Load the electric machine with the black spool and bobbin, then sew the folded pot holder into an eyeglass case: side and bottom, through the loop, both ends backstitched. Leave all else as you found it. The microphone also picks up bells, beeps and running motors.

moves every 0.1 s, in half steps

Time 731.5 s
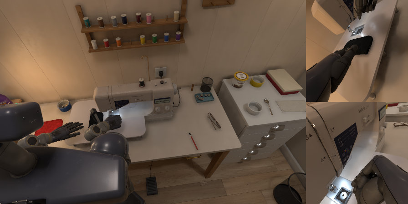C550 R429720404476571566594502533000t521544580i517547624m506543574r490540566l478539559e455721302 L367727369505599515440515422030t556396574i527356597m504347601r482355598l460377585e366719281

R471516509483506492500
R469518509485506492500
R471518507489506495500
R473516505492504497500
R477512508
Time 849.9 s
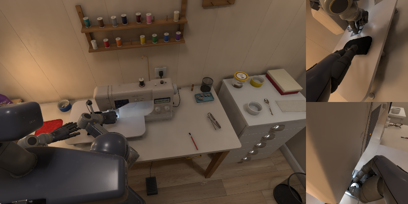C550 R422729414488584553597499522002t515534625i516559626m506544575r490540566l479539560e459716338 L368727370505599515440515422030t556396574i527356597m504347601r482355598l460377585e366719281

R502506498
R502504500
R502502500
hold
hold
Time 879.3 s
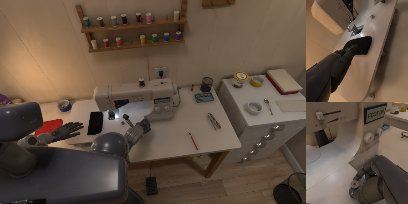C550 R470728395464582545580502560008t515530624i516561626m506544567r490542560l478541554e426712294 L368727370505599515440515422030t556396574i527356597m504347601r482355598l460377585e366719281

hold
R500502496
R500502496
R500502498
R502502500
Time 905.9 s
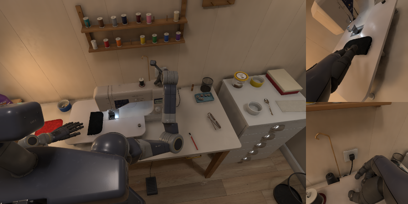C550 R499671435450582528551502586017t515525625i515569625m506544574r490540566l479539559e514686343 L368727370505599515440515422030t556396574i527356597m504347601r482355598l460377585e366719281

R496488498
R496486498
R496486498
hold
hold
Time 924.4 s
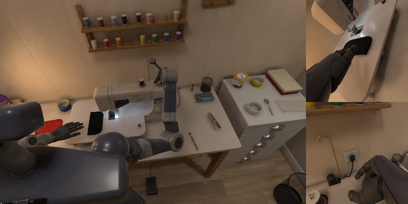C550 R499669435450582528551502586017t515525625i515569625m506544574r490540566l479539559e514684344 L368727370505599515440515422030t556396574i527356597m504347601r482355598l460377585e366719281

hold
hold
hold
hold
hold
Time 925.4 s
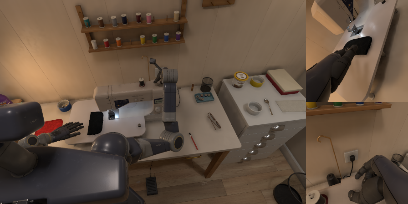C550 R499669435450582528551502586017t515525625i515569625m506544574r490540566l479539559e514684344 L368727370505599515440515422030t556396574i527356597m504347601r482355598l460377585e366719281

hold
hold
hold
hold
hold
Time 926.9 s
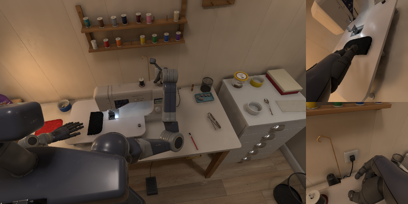C550 R499669435450582528551502586017t515525625i515569625m506544574r490540566l479539559e514684344 L368727370505599515440515422030t556396574i527356597m504347601r482355598l460377585e366719281

hold
hold
hold
hold
hold
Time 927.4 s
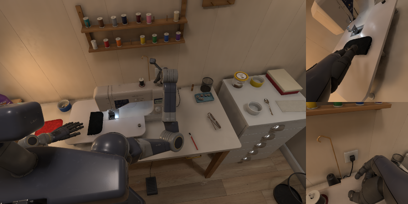C550 R499669435450582528551502586017t515525625i515569625m506544574r490540566l479539559e514684344 L368727370505599515440515422030t556396574i527356597m504347601r482355598l460377585e366719281

hold
hold
hold
hold
hold
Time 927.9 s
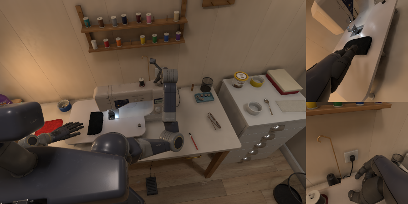C550 R499669435450582528551502586017t515525625i515569625m506544574r490540566l479539559e514684344 L368727370505599515440515422030t556396574i527356597m504347601r482355598l460377585e366719281

hold
hold
hold
hold
hold
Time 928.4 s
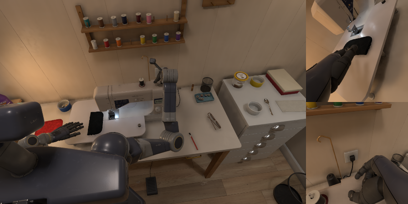C550 R499669435450582528551502586017t515525625i515569625m506544574r490540566l479539559e514684344 L368727370505599515440515422030t556396574i527356597m504347601r482355598l460377585e366719281

hold
hold
hold
hold
hold
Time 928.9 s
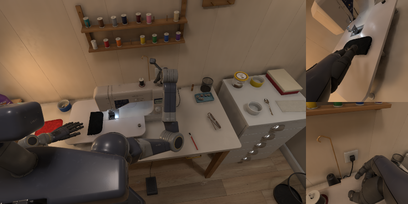C550 R499669435450582528551502586017t515525625i515569625m506544574r490540566l479539559e514684344 L368727370505599515440515422030t556396574i527356597m504347601r482355598l460377585e366719281

hold
hold
hold
hold
hold
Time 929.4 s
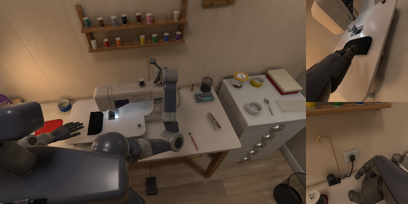C550 R499669435450582528551502586017t515525625i515569625m506544574r490540566l479539559e514684344 L368727370505599515440515422030t556396574i527356597m504347601r482355598l460377585e366719281

hold
hold
hold
hold
hold
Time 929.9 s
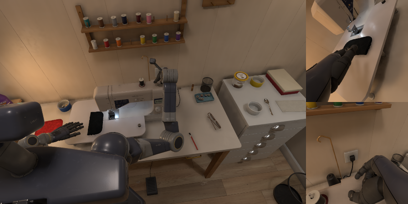C550 R499669435450582528551502586017t515525625i515569625m506544574r490540566l479539559e514684344 L368727370505599515440515422030t556396574i527356597m504347601r482355598l460377585e366719281

hold
hold
hold
hold
hold
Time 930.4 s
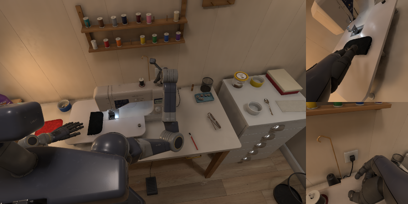C550 R499669435450582528551502586017t515525625i515569625m506544574r490540566l479539559e514684344 L368727370505599515440515422030t556396574i527356597m504347601r482355598l460377585e366719281

hold
hold
hold
hold
hold
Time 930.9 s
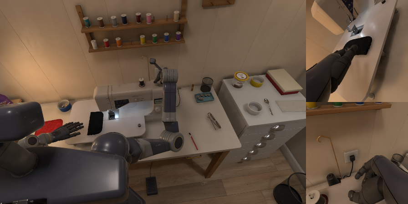C550 R499669435450582528551502586017t515525625i515569625m506544574r490540566l479539559e514684344 L368727370505599515440515422030t556396574i527356597m504347601r482355598l460377585e366719281

hold
hold
hold
hold
hold
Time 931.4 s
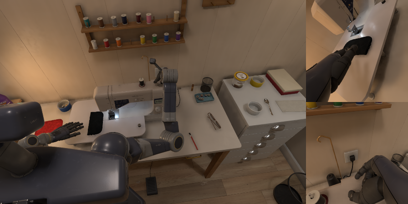C550 R499669435450582528551502586017t515525625i515569625m506544574r490540566l479539559e514684344 L368727370505599515440515422030t556396574i527356597m504347601r482355598l460377585e366719281

hold
hold
hold
hold
hold
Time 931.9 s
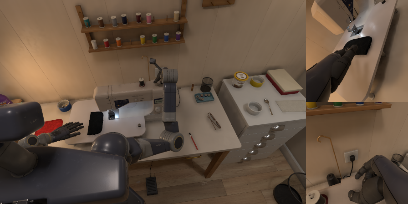C550 R499669435450582528551502586017t515525625i515569625m506544574r490540566l479539559e514684344 L368727370505599515440515422030t556396574i527356597m504347601r482355598l460377585e366719281

hold
hold
hold
hold
hold
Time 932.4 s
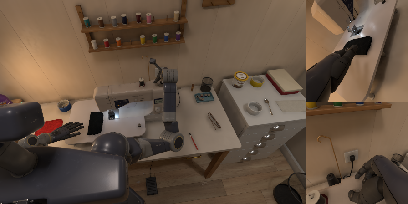C550 R499669435450582528551502586017t515525625i515569625m506544574r490540566l479539559e514684344 L368727370505599515440515422030t556396574i527356597m504347601r482355598l460377585e366719281

hold
hold
hold
hold
hold
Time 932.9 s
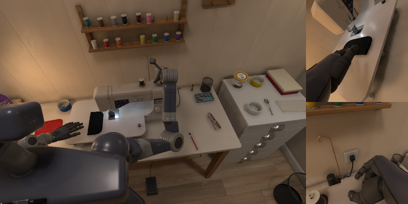C550 R499669435450582528551502586017t515525625i515569625m506544574r490540566l479539559e514684344 L368727370505599515440515422030t556396574i527356597m504347601r482355598l460377585e366719281

hold
hold
hold
hold
hold
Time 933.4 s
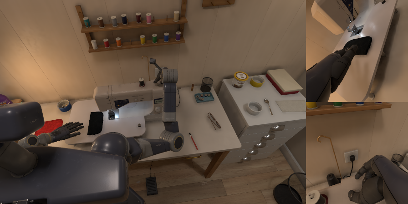C550 R499669435450582528551502586017t515525625i515569625m506544574r490540566l479539559e514684344 L368727370505599515440515422030t556396574i527356597m504347601r482355598l460377585e366719281

hold
hold
hold
hold
hold
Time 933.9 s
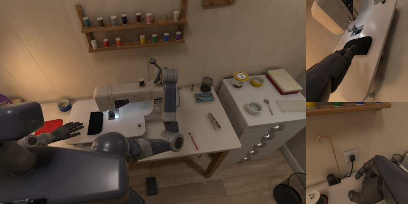C550 R499669435450582528551502586017t515525625i515569625m506544574r490540566l479539559e514684344 L368727370505599515440515422030t556396574i527356597m504347601r482355598l460377585e366719281

hold
hold
hold
hold
hold
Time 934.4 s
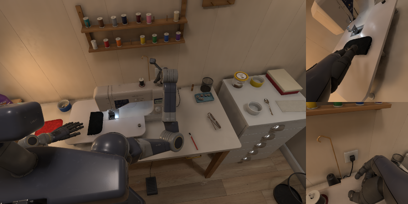C550 R499669435450582528551502586017t515525625i515569625m506544574r490540566l479539559e514684344 L368727370505599515440515422030t556396574i527356597m504347601r482355598l460377585e366719281

hold
hold
hold
hold
hold
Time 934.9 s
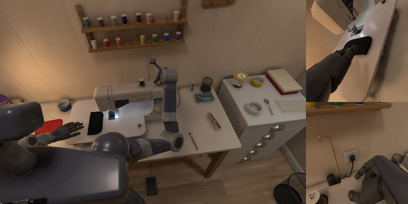C550 R499669435450582528551502586017t515525625i515569625m506544574r490540566l479539559e514684344 L368727370505599515440515422030t556396574i527356597m504347601r482355598l460377585e366719281

hold
hold
hold
hold
hold
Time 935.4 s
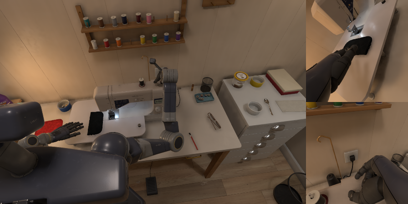C550 R499669435450582528551502586017t515525625i515569625m506544574r490540566l479539559e514684344 L368727370505599515440515422030t556396574i527356597m504347601r482355598l460377585e366719281

hold
hold
hold
hold
hold
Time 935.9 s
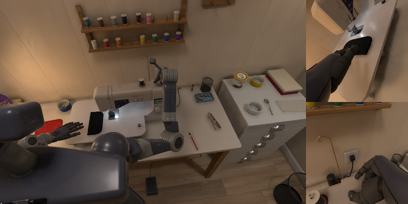C550 R499669435450582528551502586017t515525625i515569625m506544574r490540566l479539559e514684344 L368727370505599515440515422030t556396574i527356597m504347601r482355598l460377585e366719281

hold
hold
hold
hold
hold
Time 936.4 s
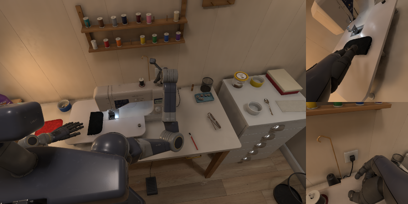C550 R499669435450582528551502586017t515525625i515569625m506544574r490540566l479539559e514684344 L368727370505599515440515422030t556396574i527356597m504347601r482355598l460377585e366719281

hold
hold
hold
hold
hold
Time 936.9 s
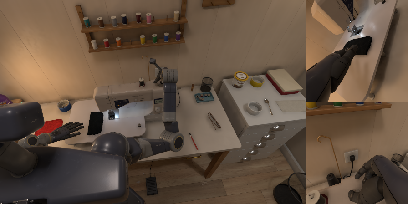C550 R499669435450582528551502586017t515525625i515569625m506544574r490540566l479539559e514684344 L368727370505599515440515422030t556396574i527356597m504347601r482355598l460377585e366719281

hold
hold
hold
hold
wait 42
R506496499
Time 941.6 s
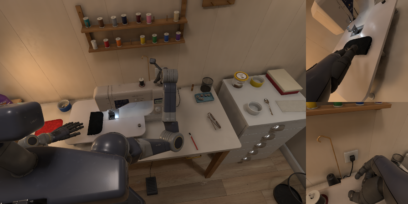C550 R499669435450582528551502586017t515525625i515569625m506544574r490540566l479539559e514684344 L368727370505599515440515422030t556396574i527356597m504347601r482355598l460377585e366719281

R514498500
R518498500
R518498500
R518500500502502498500e507496493
R516502500
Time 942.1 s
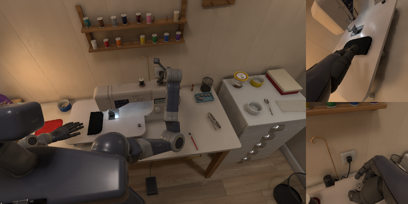C550 R504669436450582528552502586017t515525625i515569625m506544574r490540566l479539559e516683343 L368727370505599515440515422030t556396574i527356597m504347601r482355598l460377585e366719281

R512502497
R508502499
R502506498
R500508498
R498510498
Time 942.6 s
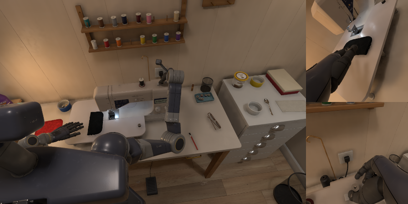C550 R507671436451582529552501585017t515525625i515569625m506544574r490540566l479539559e516684342 L368727370505599515440515422030t556396574i527356597m504347601r482355598l460377585e366719281

R498512498
hold
hold
hold
R496502498
R496506500
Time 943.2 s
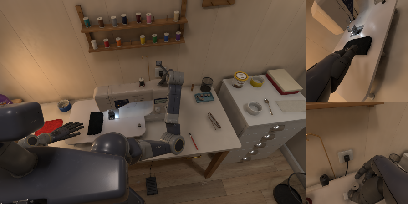C550 R507673436451582529552501585016t515525625i515569625m506544574r490540566l479539559e515685342 L368727370505599515440515422030t556396574i527356597m504347601r482355598l460377585e366719281

R496506500t500499500
R494506499
R492500497
R490496497
R490496497t501498500
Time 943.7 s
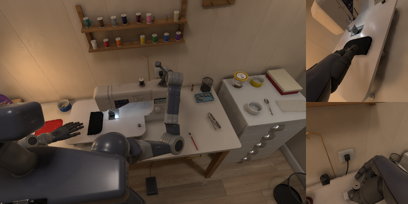C550 R505674436451582529552501585016t514526624i515569625m506544574r490540566l479539559e515686342 L368727370505599515440515422030t556396574i527356597m504347601r482355598l460377585e366719281

R490498497
R490500497t501498500
R492498497
R492498497
R492498497
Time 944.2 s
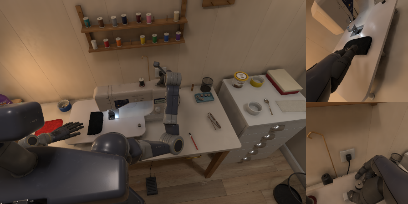C550 R504674436451582529552501585017t515524624i515569625m506544574r490540566l479539559e514687342 L368727370505599515440515422030t556396574i527356597m504347601r482355598l460377585e366719281

R492498497
R492498497t500500501
R492498497
R490498497t501499500
R492498497
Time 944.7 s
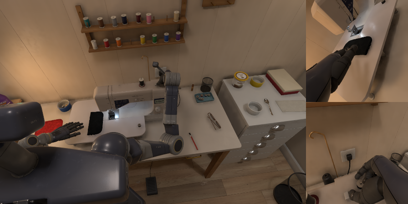C550 R503674435451582529552501585015t513527624i515569625m506544574r490540566l479539559e514687342 L368727370505599515440515422030t556396574i527356597m504347601r482355598l460377585e366719281

R496498498
R500498498t503496501
hold
Rt503496501
hold
R496496498
R498496498t503496501
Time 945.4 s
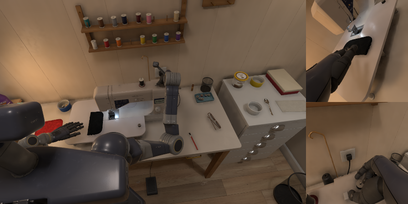C550 R503674436451582529552501585016t514526624i515569625m506544574r490540566l479539559e514687342 L368727370505599515440515422030t556396574i527356597m504347601r482355598l460377585e366719281

R502498498
R506500497
R510498497500500502500
R510498497
R510500497t498501499
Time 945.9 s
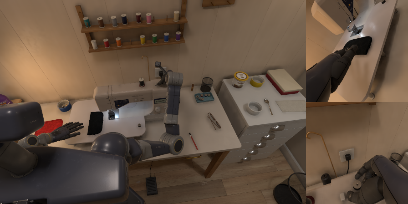C550 R505674436450582529552502586019t517522625i515569625m506544574r490540566l479539559e514686342 L368727370505599515440515422030t556396574i527356597m504347601r482355598l460377585e366719281

Rt498502499
R502500498
Rt499501500
hold
R498498498
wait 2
R500496496
R501496494
